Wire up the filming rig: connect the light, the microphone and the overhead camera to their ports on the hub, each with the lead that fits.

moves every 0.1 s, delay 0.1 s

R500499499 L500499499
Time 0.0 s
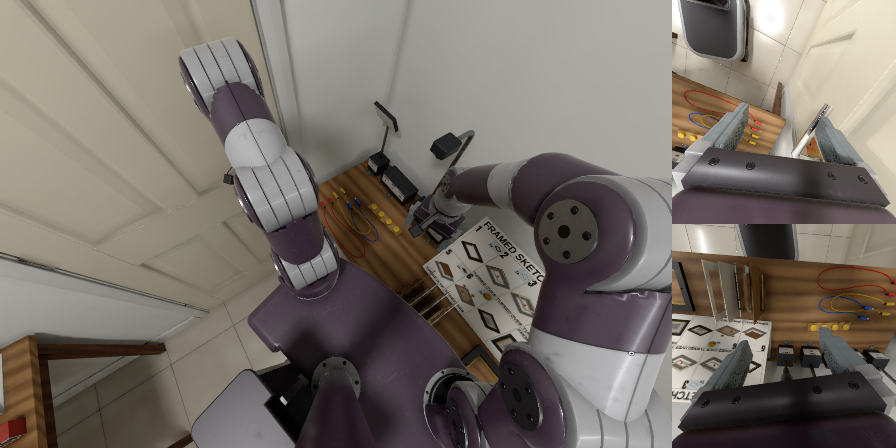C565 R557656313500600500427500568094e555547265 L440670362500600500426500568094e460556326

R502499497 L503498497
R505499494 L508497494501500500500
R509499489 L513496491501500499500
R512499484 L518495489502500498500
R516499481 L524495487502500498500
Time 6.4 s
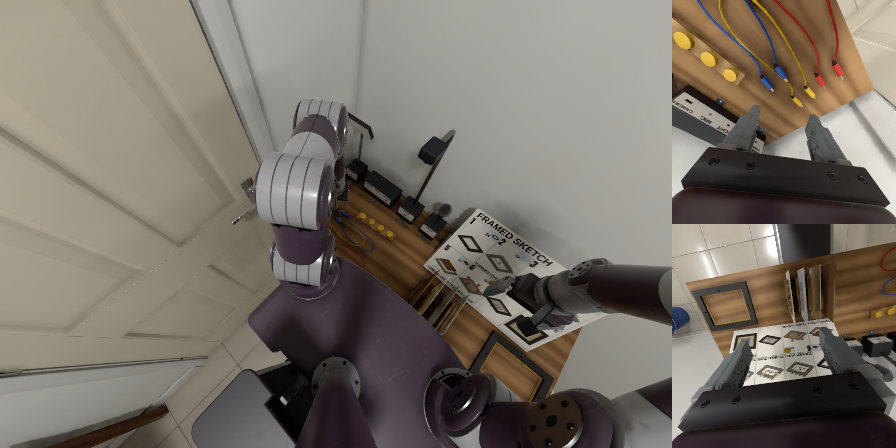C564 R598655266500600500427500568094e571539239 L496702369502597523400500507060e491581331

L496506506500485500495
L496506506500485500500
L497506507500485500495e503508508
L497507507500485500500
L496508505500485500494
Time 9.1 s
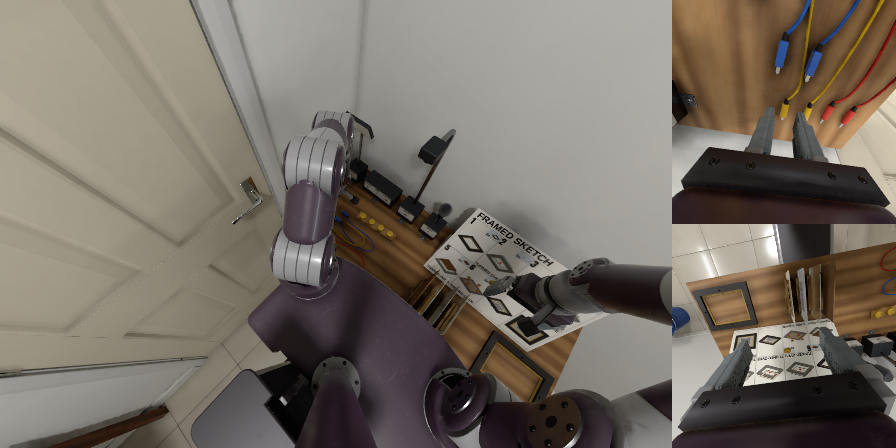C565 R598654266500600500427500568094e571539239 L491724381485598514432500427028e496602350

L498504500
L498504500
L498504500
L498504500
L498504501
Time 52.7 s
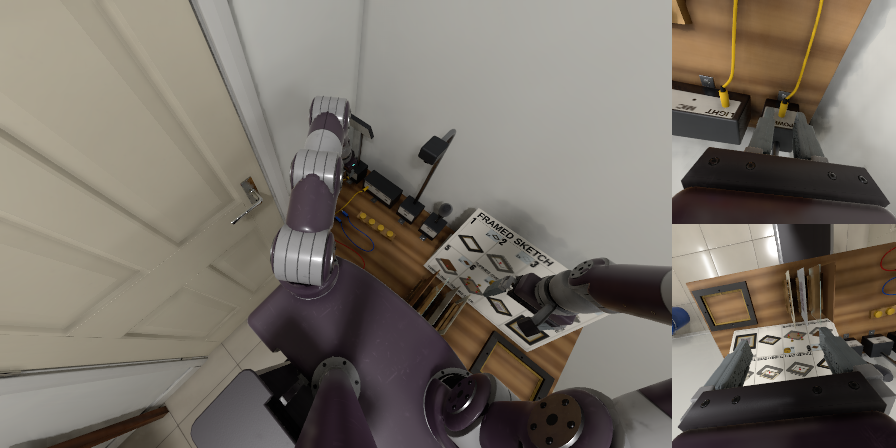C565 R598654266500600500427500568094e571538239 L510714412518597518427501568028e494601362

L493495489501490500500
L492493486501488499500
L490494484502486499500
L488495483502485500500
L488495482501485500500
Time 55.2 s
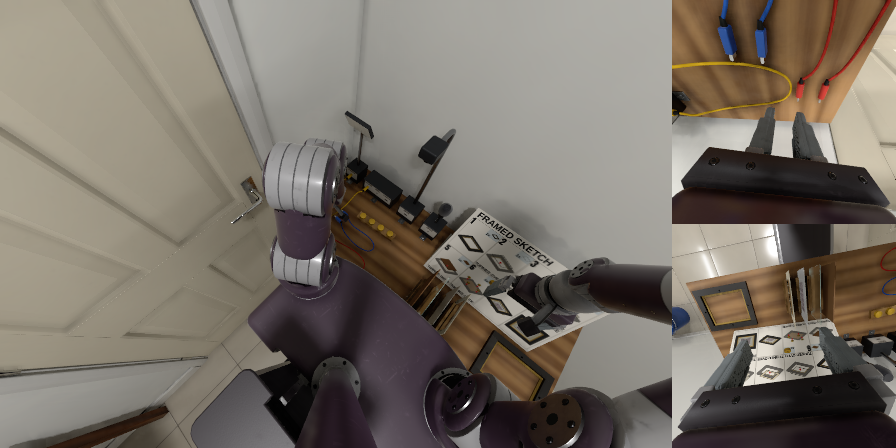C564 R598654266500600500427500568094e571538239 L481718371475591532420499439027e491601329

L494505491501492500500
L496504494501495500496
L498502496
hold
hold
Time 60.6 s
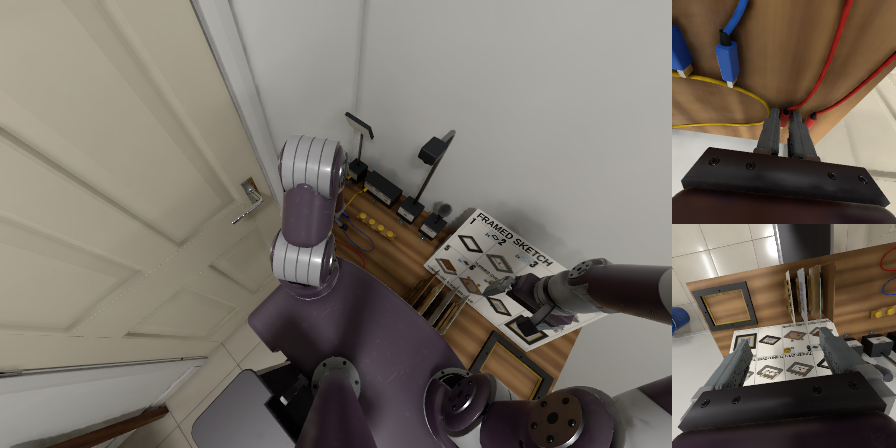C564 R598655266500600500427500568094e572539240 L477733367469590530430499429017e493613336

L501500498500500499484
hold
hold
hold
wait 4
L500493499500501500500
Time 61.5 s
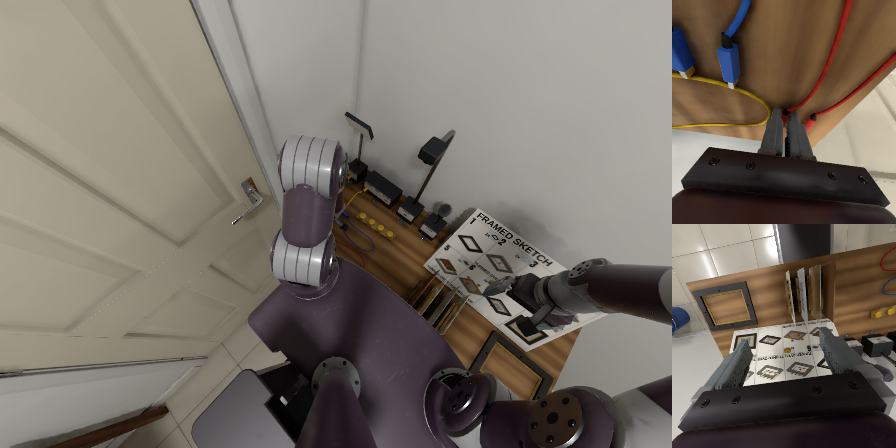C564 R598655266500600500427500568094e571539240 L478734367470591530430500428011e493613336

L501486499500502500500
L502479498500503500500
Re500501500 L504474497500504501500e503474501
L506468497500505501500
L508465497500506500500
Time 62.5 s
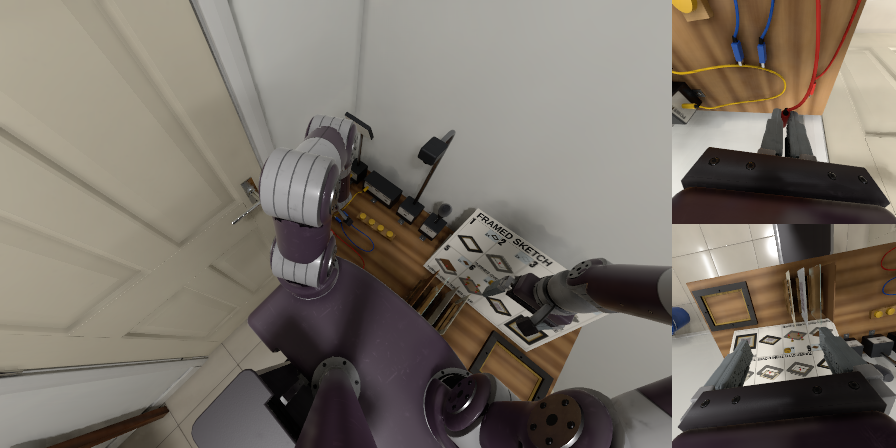C564 R598655266500600500427500568094e571539240 L486707365477591536416500446011e495588330

L526480493500514500500
L530481492500515500500
L532482491500515500500
L534484490500514500500
L536486489499514500500
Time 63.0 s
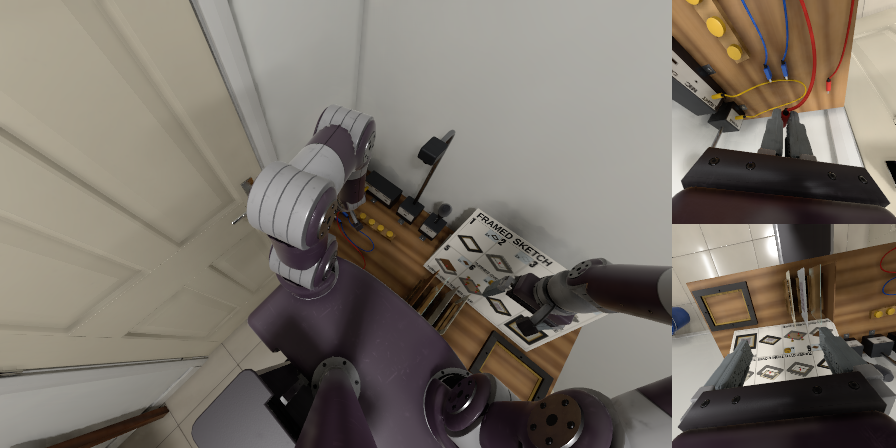C564 R598655266500600500427500568094e571539240 L503696360488590541404499473011e503576321

L537488489499515499500
L538490490500515499500
L537492490500515499500
L536494489500515499500
L534497490500515499500
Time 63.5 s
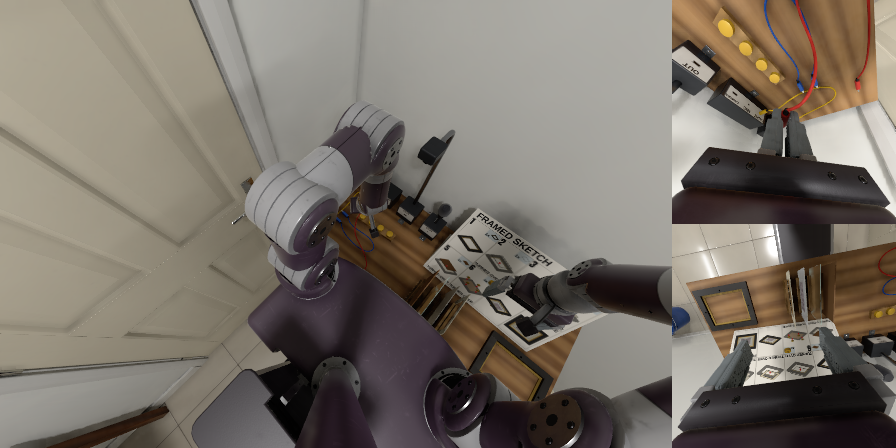C564 R598655266500600500427500568094e571539240 L523691354500590543400499501011e511572315

L532501492499515500500
L531505492499515500500
L531508492500515499500
L530511491500515499500
Re500501500 L529513490500515499500e507517494
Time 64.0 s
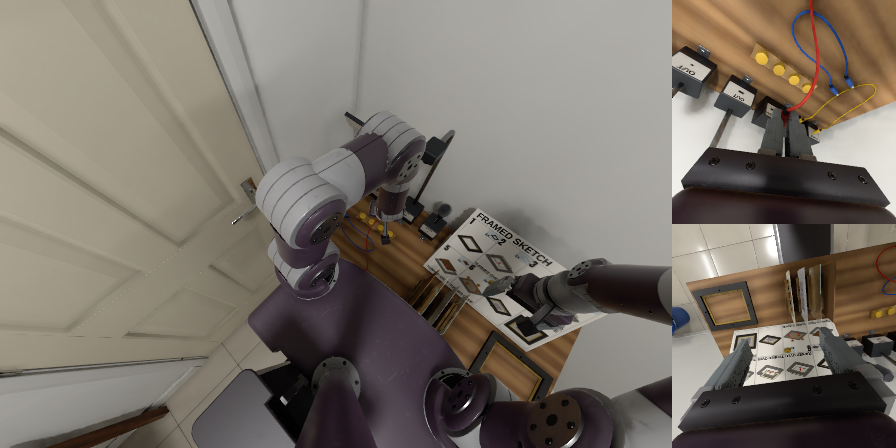C564 R598655266500600500427500568094e571539240 L539694350510591541403499526011e517574313

L529517490500515499500
L530520490500515499500
L530523490499515499500
L529524491499515499500
L525522492500513499500
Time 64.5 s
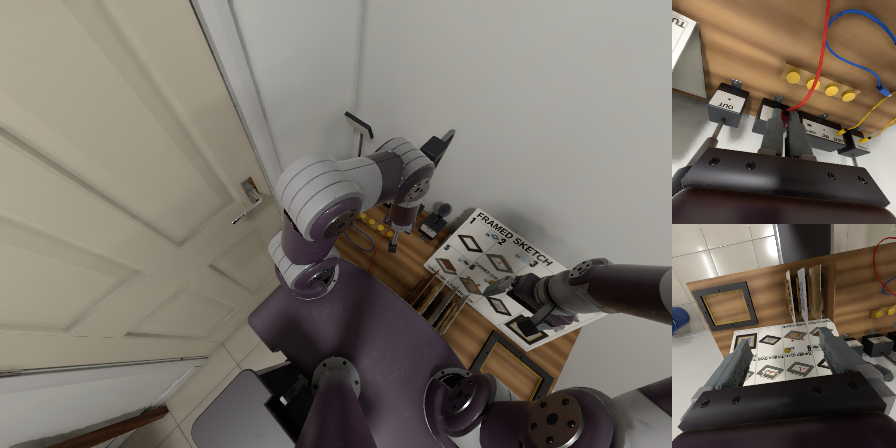C564 R598654266500600500427500568094e571538240 L555705345521591536414499551011e524585312

L521519494500511499500
L516515495500508499500
L512511496500506499500
L506505498
L501501499
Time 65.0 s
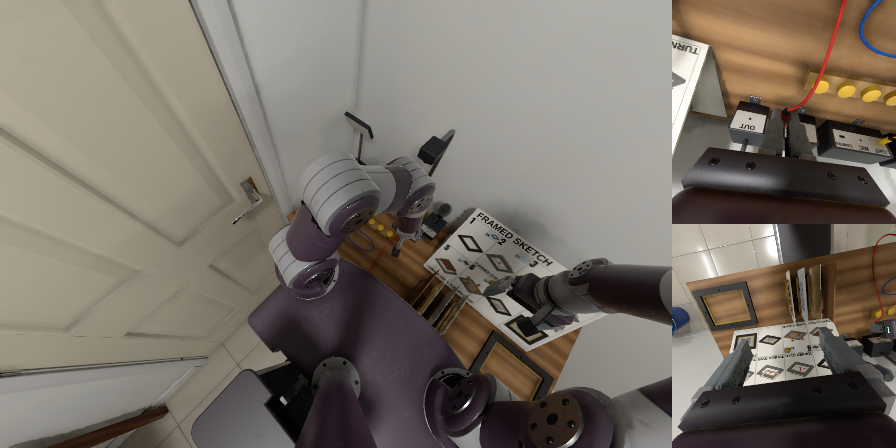C564 R598654266500600500427500568094e571538239 L565714342527591532424500564011e528596311

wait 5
L499499500
hold
hold
L502501499
L505503499500501500500
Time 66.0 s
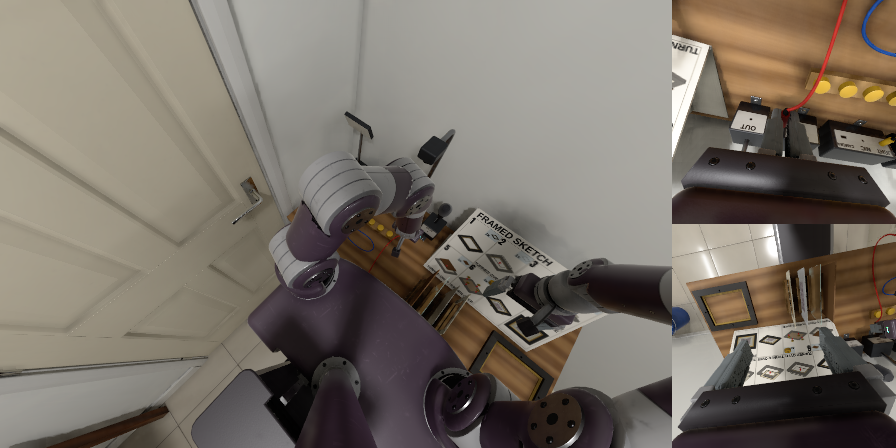C564 R598654266500600500427500568094e571538240 L565714342527591532424500565011e528597311

L508504498
L510505497500501500500
L513507497500502500500
L516508497500502499500
L517509497500502499500
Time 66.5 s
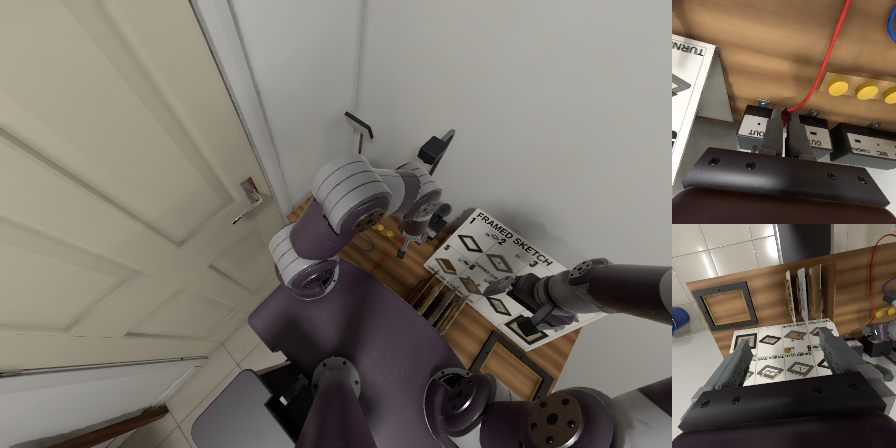C564 R598654266500600500427500568094e571538239 L572719341528591531425500567011e533602311

L517509496
L514507496500502500500
L511505497
L508504498500501499500
L505503499
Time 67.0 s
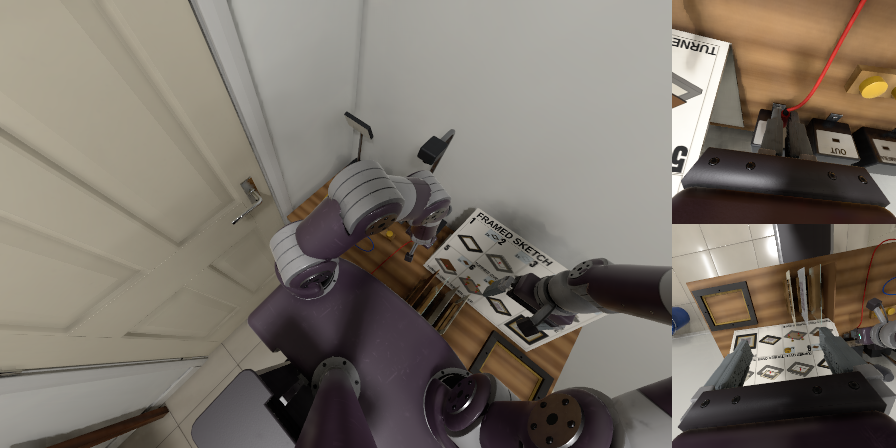C564 R598654266500600500427500568094e571538239 L579723340529591531427500568011e538606311

L503500499
hold
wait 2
L499500500
L499500501
L500499501
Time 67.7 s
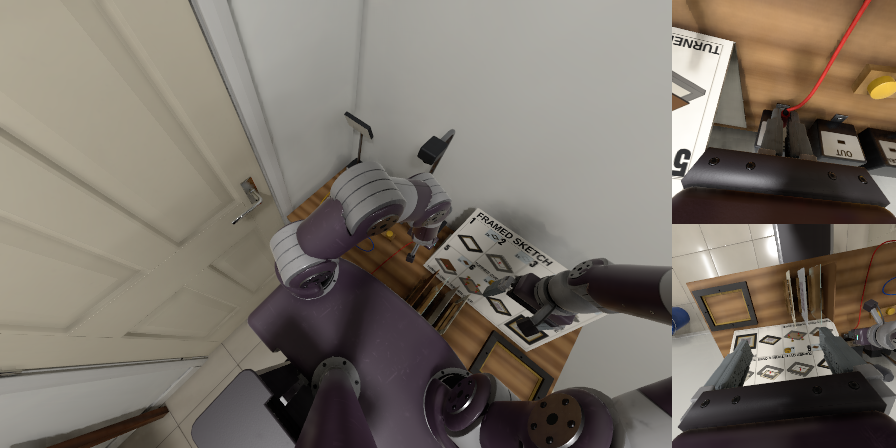C564 R598654266500600500427500568094e571538240 L580724340529591531427500569011e539607311

L501499501
L501499501500501500500
L502499502
L502499502
hold
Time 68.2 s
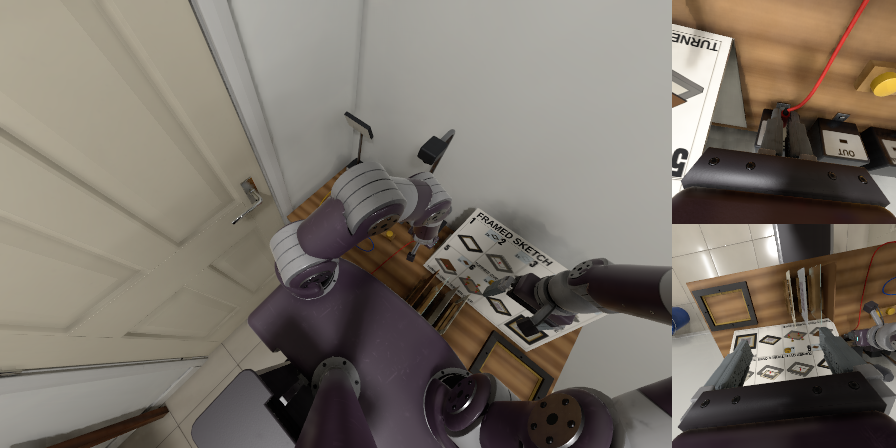C564 R598654266500600500427500568094e571538239 L582724341530591530428500569011e540607311

L500499500
L501499501
L500499501
L500499501
L501499501
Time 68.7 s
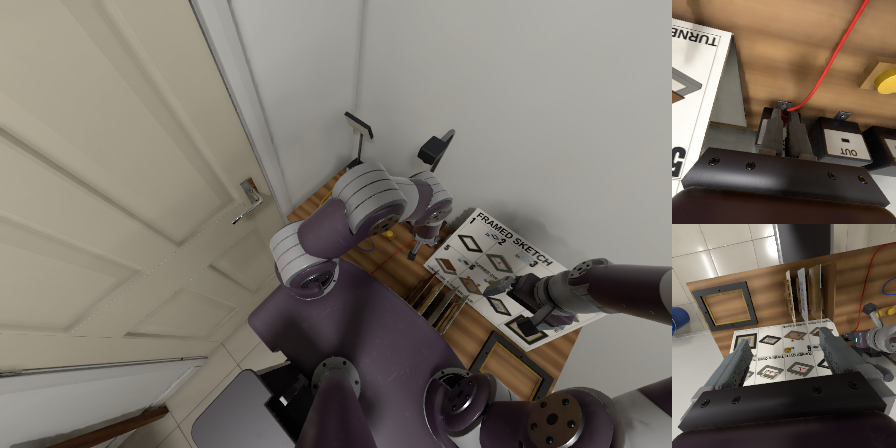C564 R598654266500600500427500568094e571538239 L582724341529591530428500569011e540607312

L501499501
L500499501
L500499502
L501499502
L501499501
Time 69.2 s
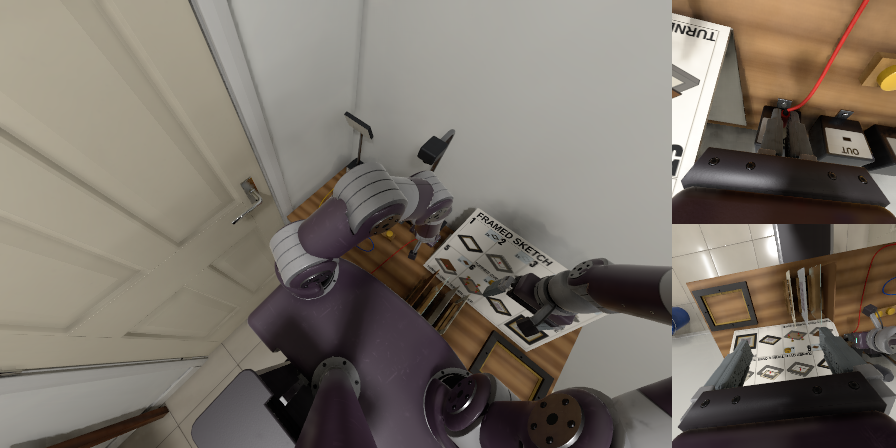C564 R598654266500600500427500568094e571538240 L583724342529591530428500569011e541608313

L501499502
L501500502
hold
L498499500
hold
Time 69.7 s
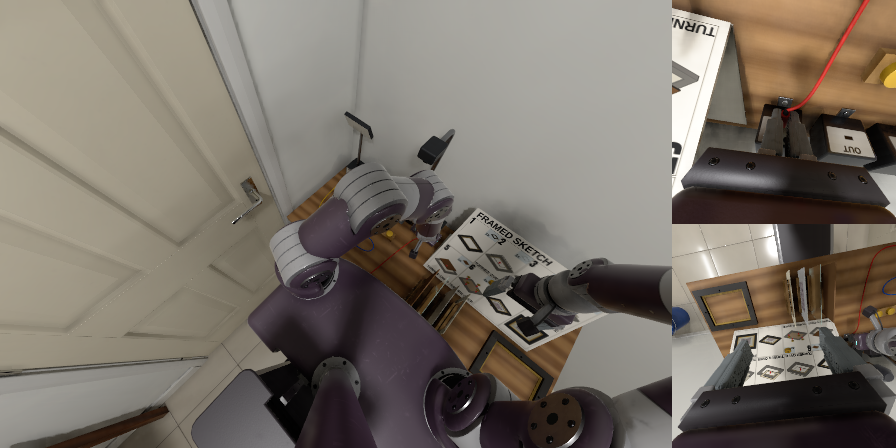C564 R598654266500600500427500568094e571539240 L584724343530591530428500569011e541608313

hold
hold
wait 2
L499500500
L500500501
L501500502
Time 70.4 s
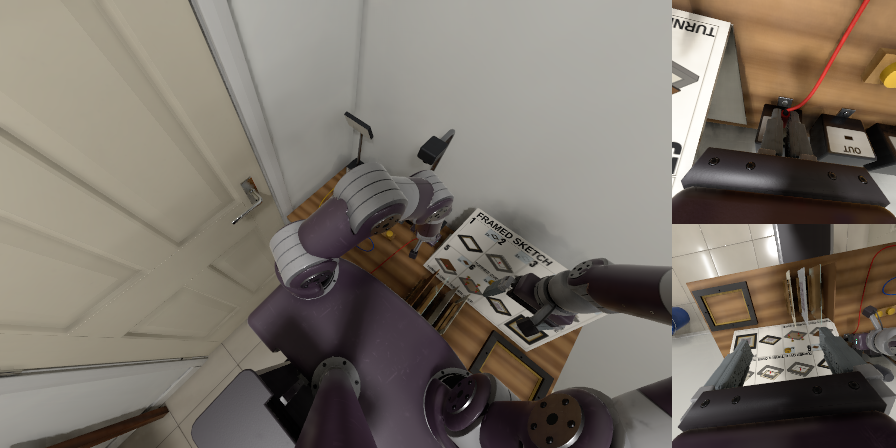C564 R598654266500600500427500568094e571538240 L584724343530591530428500569011e541608313

hold
L501500502
L500500502
L500500502
hold
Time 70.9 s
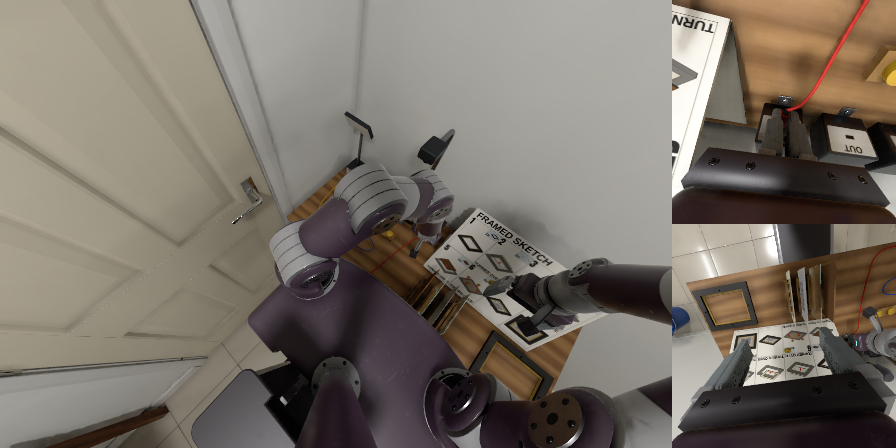C564 R598654266500600500427500568094e571539240 L584724343530591530428500570011e541608313

hold
L501500502
hold
L500500502
L500500503501500500500
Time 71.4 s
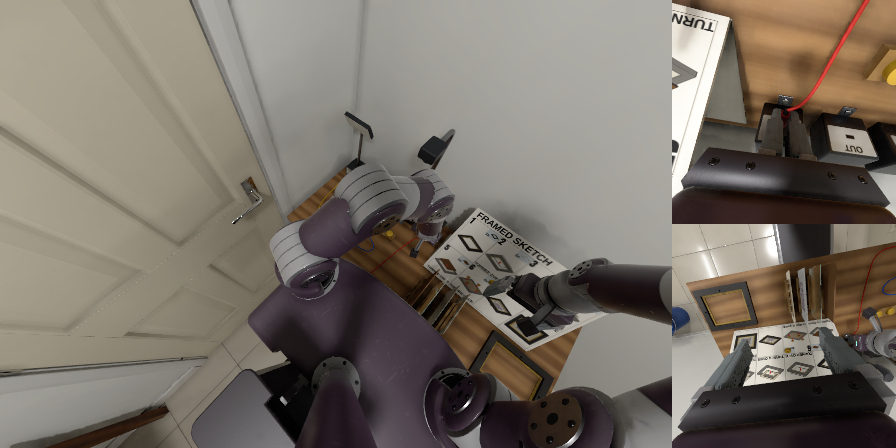C564 R598654266500600500427500568094e571539240 L584723344530591530428500570011e542608314

L501500503
L502499502
hold
hold
L502499503
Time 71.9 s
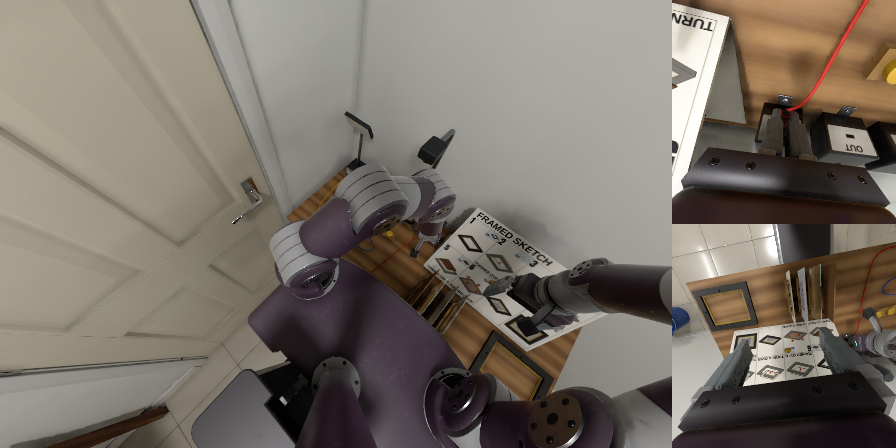C564 R598654266500600500427500568094e571539240 L584723344529591530428500570011e542608314

L503498504
L503498504501499500500
L504498504
L504498505
L504498505500500499500
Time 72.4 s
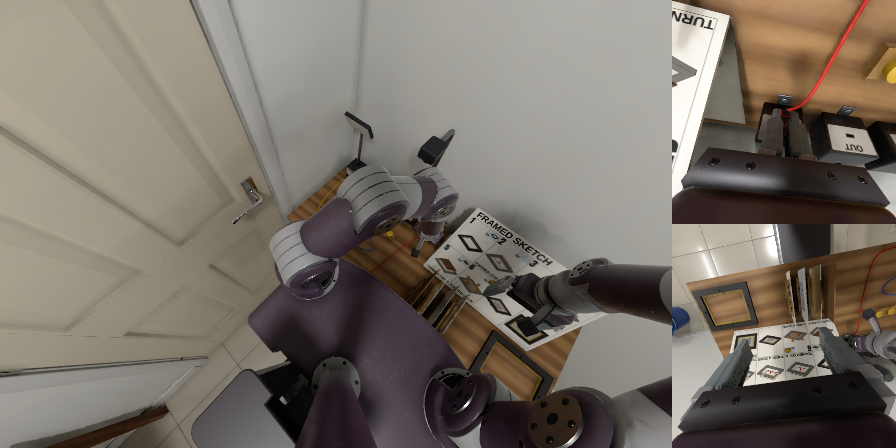C564 R598654266500600500427500568094e571539240 L585723344528591530428499569011e544607314

L504498505500499500500
L505499505
L505499505501500500500
L504499505500500500500
L504499505
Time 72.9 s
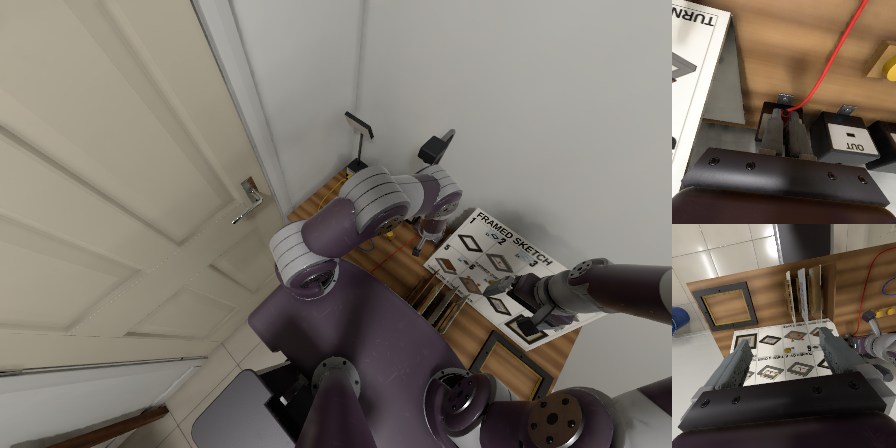C564 R598654266500600500427500568094e571539240 L585723344526592529428499569011e546607316

L504499505500499500500
L504499505
L504499505500500500500
hold
L505499505501499500500
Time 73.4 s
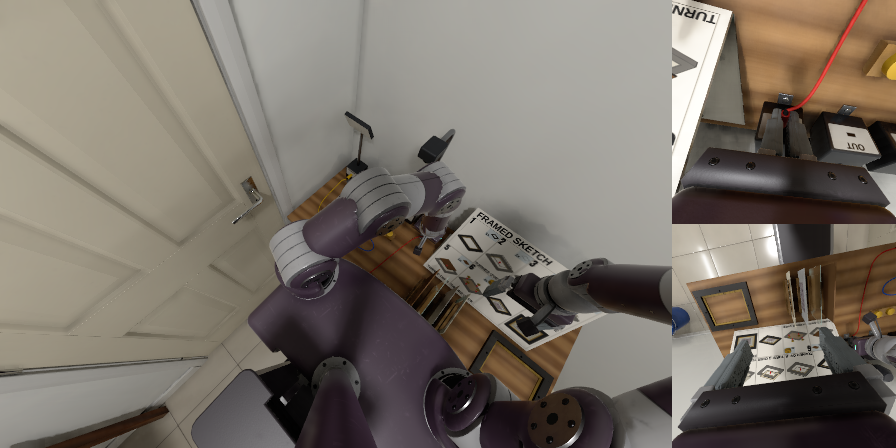C564 R598654266500600500427500568094e571539240 L586723345524593527427499569011e547606317

L505499505501499500500
L500500501500501499500
hold
hold
hold
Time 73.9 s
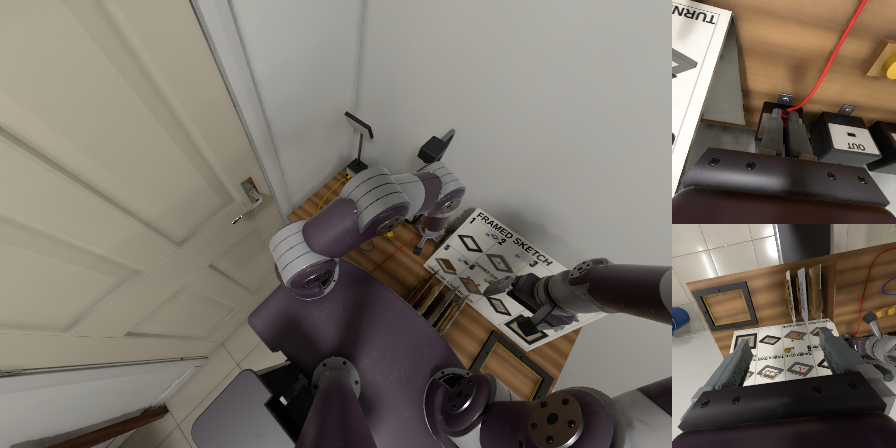C564 R598654266500600500427500568094e571539240 L585723344525593527428499569011e547606317

hold
L499500500
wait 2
L499500499
L498500499
hold
L498500498
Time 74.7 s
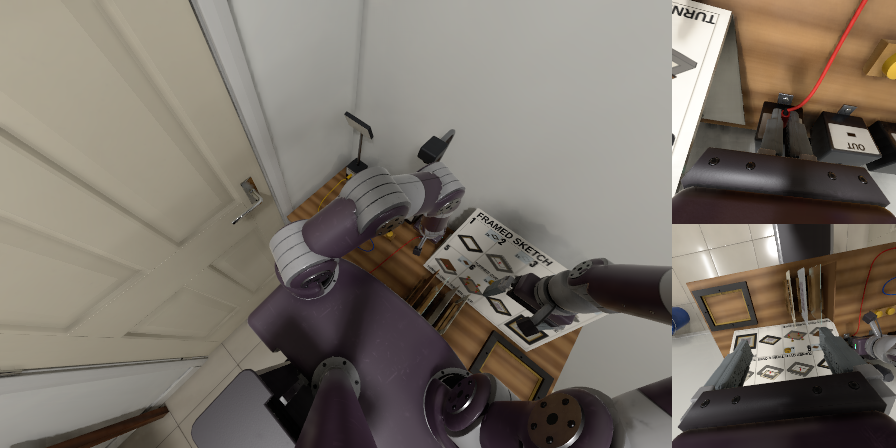C564 R598654266500600500427500568094e571538240 L585723344525593528427499569011e546606316

hold
L497500497
hold
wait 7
L499499499500500500500
hold
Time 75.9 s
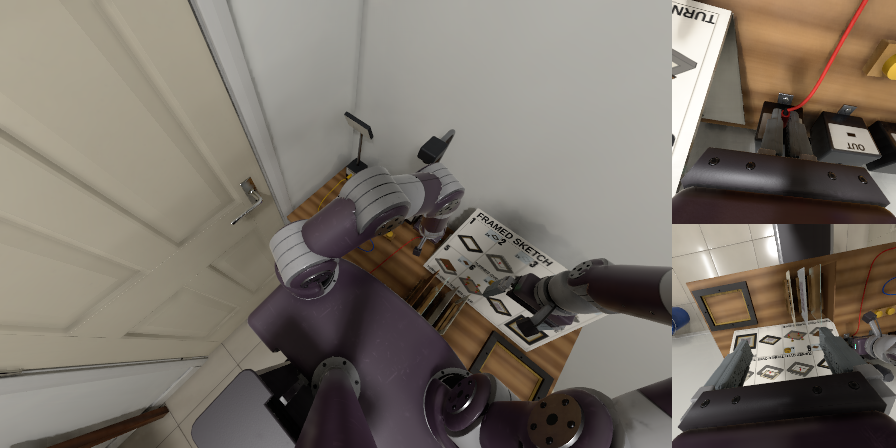C565 R597654266500600500427500568094e570538239 L585723344525593528427499569011e546606315

hold
hold
L499499500500500500500
hold
hold
hold
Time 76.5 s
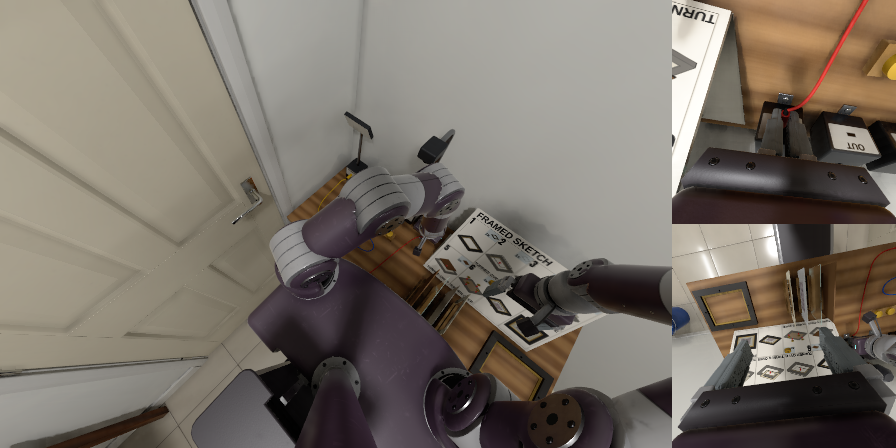C564 R598654266500600500427500568094e571538240 L585723344525593528427499569011e546606316

L499499500500500500515
hold
hold
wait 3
L499498499
L497494497499500500500
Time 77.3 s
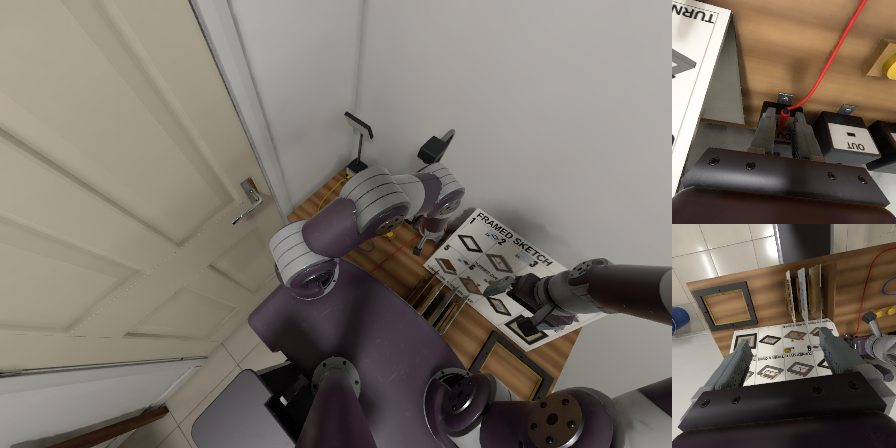C564 R598654266500600500427500568094e571538239 L585723344525593528427499569026e546606316

L495490496
L495484496
L496481496
L497483497500500501500
L497488498
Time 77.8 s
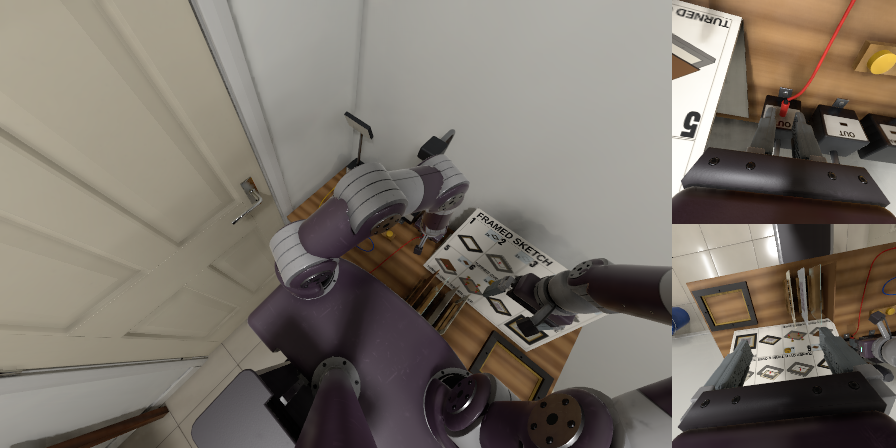C564 R598654266500600500427500568094e571538240 L584715342525593528427499569026e545597315

L498494500
hold
hold
L499499499
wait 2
L495499497499499500500
